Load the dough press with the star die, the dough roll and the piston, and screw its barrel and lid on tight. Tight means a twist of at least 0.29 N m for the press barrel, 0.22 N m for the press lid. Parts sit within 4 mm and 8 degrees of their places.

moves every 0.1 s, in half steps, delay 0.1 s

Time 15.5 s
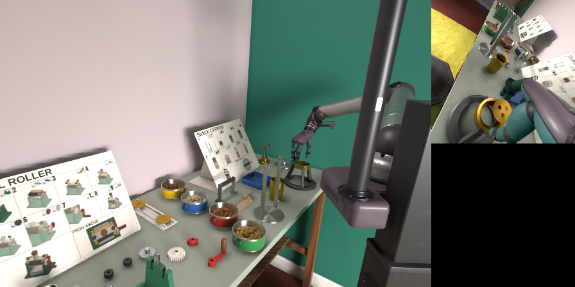C517 R607612557500600500415500447068t515505625i524588626m506588626r490540566l479539559e678529511

R486504503502546500500
R488506503502546500500e516482480
R486506501500546500500e514482480
R486508501500544502500e510480481
R486508501500544502500e502474483
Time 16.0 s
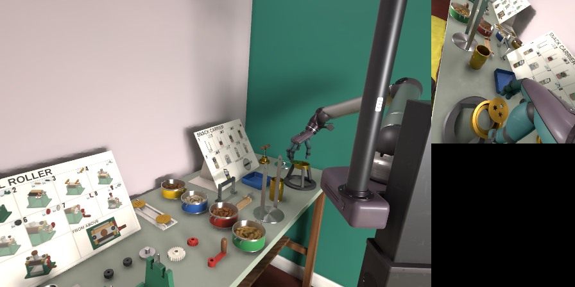C517 R604612558500600499402500482071t515504624i524590625m506589625r490540566l479539559e681524506

R488510501502544502500e498470484
R488512501502540500500e495472487
R490512500500532500500
R494520501500520500500
R498524500
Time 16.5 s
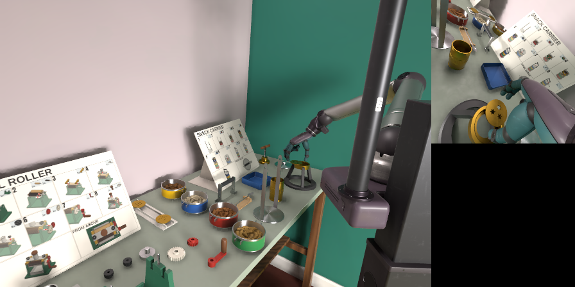C517 R601614558500600500400500507071t515504624i524590625m506589625r490540566l479539559e681519504

R502528500
R502528500
hold
hold
hold
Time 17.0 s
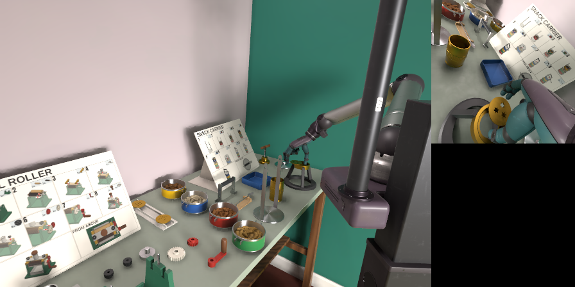C517 R601618559500600500400500509071t515504624i524590625m506589625r490540566l479539559e680521505

hold
Rt500505500i500495500m500495500
hold
Rt500505500i500495500m500495500
Rt500504500i500495500m500495500
Rt500504500i500495500m500495500
Rt500504500i500495500m500495500
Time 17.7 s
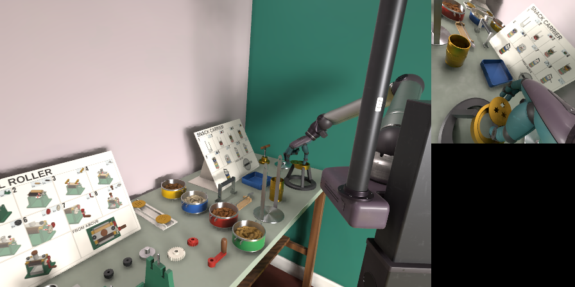C517 R601618559500600500400500509058t515510624i524583625m506583625r490540566l479539559e680521505

Rt500504500i500495500m500495500
Rt500504500i500495500m500495500
Rt499500500i500499500m501500500
Rt500505500i500499500m500499500r500500499l500500499
Rr500500497l500500498
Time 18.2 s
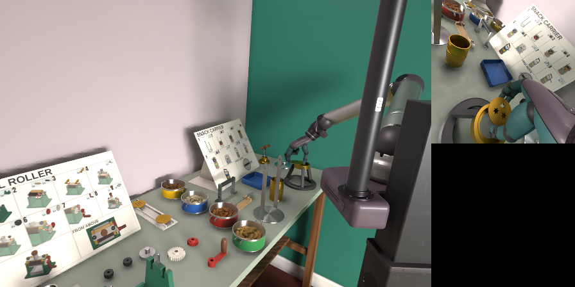C517 R601618559500600500400500509052t515511625i524579625m506578626r490540566l479539559e680521505

Rt501506500i500498500m500498500l501500497
Ri499497500m500497500r500500497
Ri499496499m500497499r500501498l500501498
Ri499495499m500497499r500501498
R502496498t500504500i500496500l500501499
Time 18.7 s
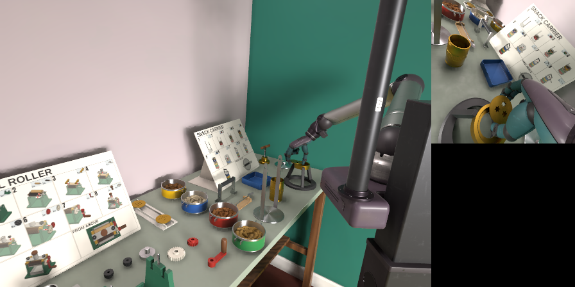C517 R601618559500600500400500509047t515515625i523578625m506576625r490540562l479539556e680521505

R502484498t500504499
R507478496i500498500m500499500
R515478495t500504499i500497500m500498500
R525486494
R531492493r500501499
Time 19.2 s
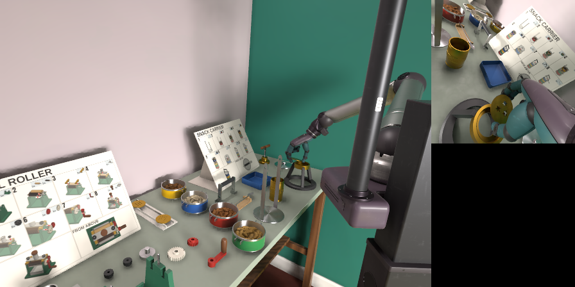C517 R602615558500600500400500509043t515516624i524576625m506573625r490541561l479540555e681519503

R531500493
R529504492
R521506493
hold
hold
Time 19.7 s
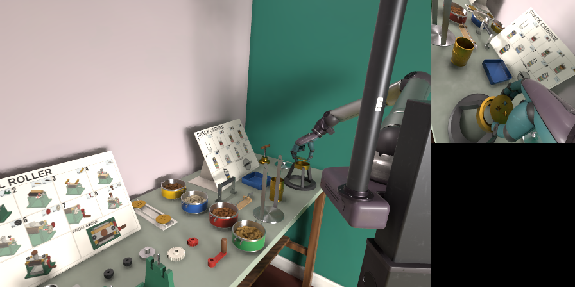C517 R609614557500600500400500509042t515516624i524576625m506572625r490542561l479540555e685518500

hold
R491508498
R481510498
R471514498
R467514499
R473518498
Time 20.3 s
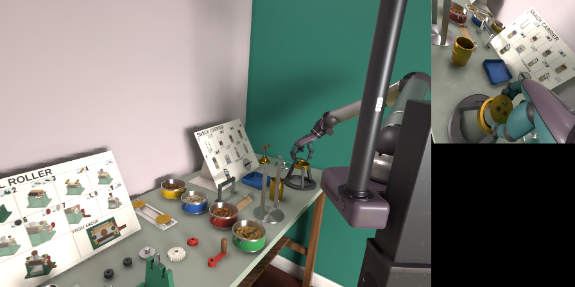C517 R606615557500600500400500509042t515516624i524576625m506572625r490542561l479540555e683519502

R481522498
R489522496
R493520497
R498514498
hold
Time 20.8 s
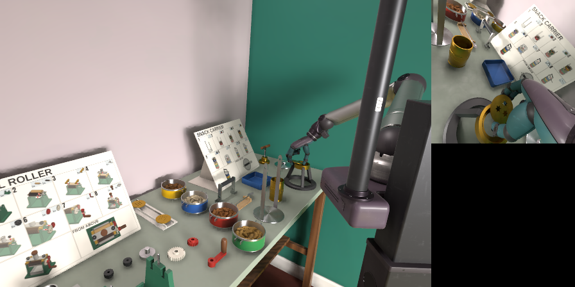C517 R602619557500600500400500509042t515516624i524576625m506572625r490542561l479540555e681520504

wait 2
R500502498t501502500i500498500
Rt500499500i500499500
R498498498t500498500i500502500m500502500
Rt500496500i500505500m500505500
R498496500t500490500i500512500m500513500r500500501l500500501
R500496500m500512500r500500502l500500502
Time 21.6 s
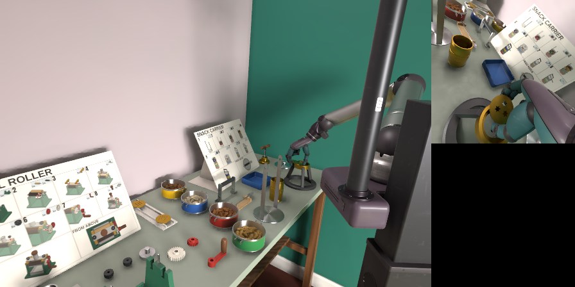C517 R602619557500600500400500509046t515514624i524578626m506574625r490542561l479540555e681521504

R500496500t500495500i500506499m500509500
R500496498r500500502l500500502
Rr500500502
hold
Rr500500502l500500501
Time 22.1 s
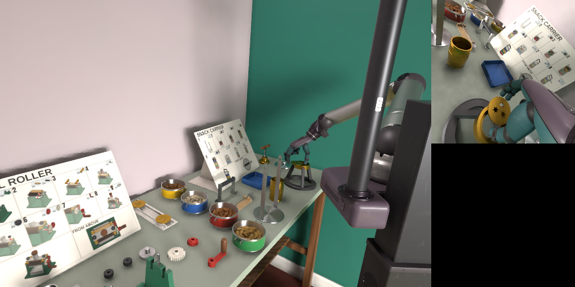C517 R602617557500600500400500509065t515507624i524587625m506586625r490541563l478540558e681520504

Rr500499501
hold
Rr500499501l501499501
Rt500506500i500493500m500495500
hold
Ri500493500
Rt500505500i500495500m500495500
Rt500499500i500500501
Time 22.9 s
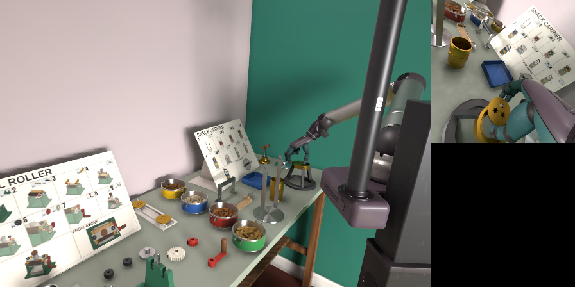C517 R602617557500600500400500509053t515512624i524580625m506580625r490540566l479539559e681520504

Rm500496500
Rt500502500i499499500m500500501
Rt500506500i499497500r500500498l500500498
Rr500500497
Ri500497500m500498499l500500497
Rr500500497
Rl500501498
R500502498r499501498
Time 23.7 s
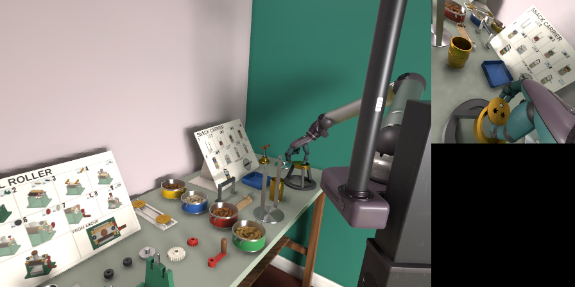C517 R602617557500600500400500509052t515512624i524580626m506579625r491540562l479539556e681520504

R500496500
R502488500
R510486500
R520490498
R528496498
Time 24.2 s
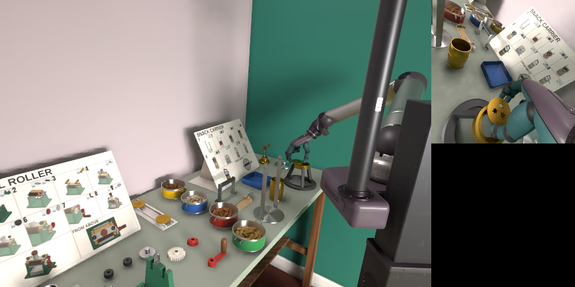C517 R603615557500600500400500509052t515512624i524580626m506579625r490541561l478540555e682518503

R528502498
R526506496
R522508497
R516508497
hold
